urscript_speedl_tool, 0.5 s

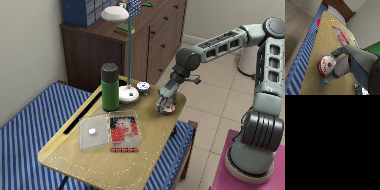R 144 827 971, 0 100 0, -74 0 -67, 77, tips 13 -5 105, 20 84 105, 5 84 105, -8 33 56, -18 33 50. Camera 1109, 3 62 78, 100 -5 0

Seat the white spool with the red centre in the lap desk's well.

speedl(in_tool([0.000, -0.001, -0.002, 0.00, 0.00, 0.00]), a=5)
rq_move(40)
set_thumb([0.000, 0.006, 0.000])
set_index([0.000, -0.010, 0.000])
set_middle([0.000, -0.010, 0.000])
set_ring([0.000, 0.000, 0.000])
set_little([0.000, 0.000, 0.000])
